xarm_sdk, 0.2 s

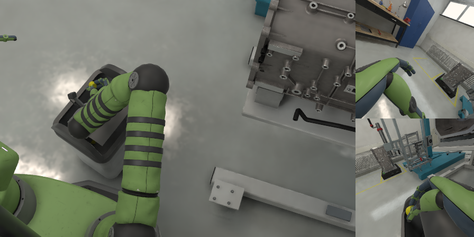R 554 112 578, 48 52 -70, 74 -67 1, 18, tips 14 23 147, 23 56 144, 6 56 144. L 571 406 805, 79 -39 -47, -43 -90 2, 118, tips 15 27 141, 23 -110 144, 6 -110 144. Camera -130 -413 2358, 35 11 -93, 31 -95 0
right.set_servo_cartesian([553.7, 111.8, 578.5, 179.5, -45.4, 48.2])
right.set_gripper_position(132)
right.move_thumb(14.3, 22.7, 147.5)
right.move_index(23.3, 56.1, 143.9)
right.move_middle(5.7, 55.8, 143.9)
left.set_servo_cartesian([571.2, 405.5, 805.0, 177.9, -61.6, -23.7])
left.set_gripper_position(850)
left.move_thumb(15.1, 27.5, 140.9)
left.move_index(23.2, -110.2, 143.8)
left.move_middle(6.1, -110.3, 143.7)

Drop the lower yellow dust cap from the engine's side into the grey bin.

right.set_servo_cartesian([545.5, 140.0, 552.2, 179.7, -45.2, 48.6])
right.set_gripper_position(22)
right.move_thumb(15.4, 37.7, 147.4)
right.move_index(21.1, 45.2, 139.6)
right.move_middle(6.2, 48.8, 140.8)
left.set_servo_cartesian([571.2, 405.3, 805.1, 178.1, -61.7, -23.9])
